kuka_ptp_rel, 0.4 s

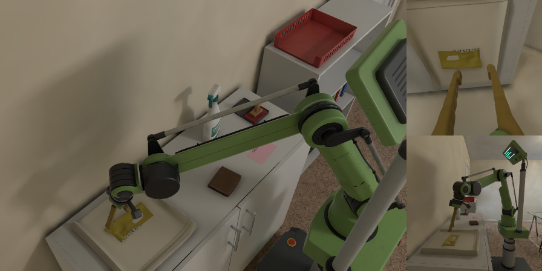R joints -53 34 107 -11 80 47, 604 661 116, 24 3 -97, -12 99 0, 65. Torso joints 169. Camera -21 1006 1258, 43 -52 -74, -75 -66 4

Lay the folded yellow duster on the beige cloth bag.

PTP_REL {A1 -0.15, A2 -0.52, A3 -0.17, A4 -0.77, A5 -0.41, A6 0.20}
GRIP(70.2)
